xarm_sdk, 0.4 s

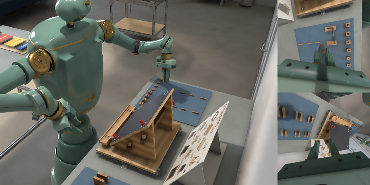R 393 -373 315, 20 52 -83, -67 69 26, 32. L 416 341 158, 20 -26 -94, -94 23 -26, 12. Base. Camera 995 -966 1037, -41 71 -56, 86 52 2
right.set_servo_cartesian([393.5, -373.3, 314.7, 162.3, 29.2, -144.7])
right.set_gripper_position(247)
left.set_servo_cartesian([416.3, 341.0, 158.1, -164.5, -11.5, -107.0])
left.set_gripper_position(95)
base.move(0.0, 0.0, 0.0)

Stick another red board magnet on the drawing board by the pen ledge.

right.set_servo_cartesian([393.4, -373.4, 314.6, 162.3, 29.3, -144.7])
left.set_servo_cartesian([400.2, 292.6, 160.4, -163.9, -4.8, -120.7])
left.set_gripper_position(65)
base.move(-0.2, -0.1, 0.0)
